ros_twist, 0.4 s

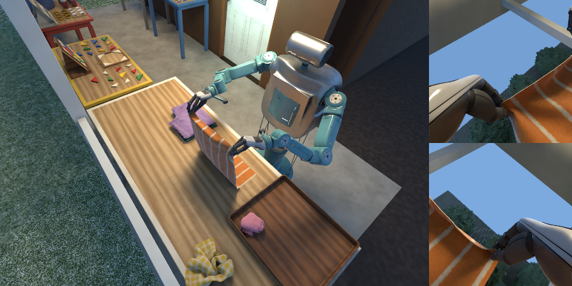R 701 -157 1197, 78 12 -61, 61 9 79, 0, tips 15 37 125, 22 52 126, 3 51 125. L 697 166 1199, 75 -24 -61, -59 18 -79, 0, tips 12 -39 125, 21 -48 125, 9 -51 127. Base. Camera 1136 568 1970, -41 -49 -77, -80 60 4

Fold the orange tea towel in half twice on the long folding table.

right_twist: {linear: {x: 0.106, y: -0.001, z: -0.110}, angular: {x: 0.02, y: -0.10, z: 0.00}}
right_gripper: {position: 0.000}
right_thumb: {thumb_x: 0.000, thumb_y: 0.000, thumb_z: 0.000}
right_index: {index_x: 0.000, index_y: 0.000, index_z: 0.000}
right_middle: {middle_x: 0.000, middle_y: 0.000, middle_z: 0.000}
left_twist: {linear: {x: 0.107, y: 0.002, z: -0.113}, angular: {x: -0.03, y: -0.11, z: 0.02}}
left_gripper: {position: 0.000}
left_thumb: {thumb_x: 0.000, thumb_y: 0.000, thumb_z: 0.000}
left_index: {index_x: 0.000, index_y: 0.000, index_z: 0.000}
left_middle: {middle_x: 0.000, middle_y: 0.000, middle_z: 0.000}
cmd_vel: {linear: {x: 0.000, y: 0.000}, angular: {z: 0.000}}
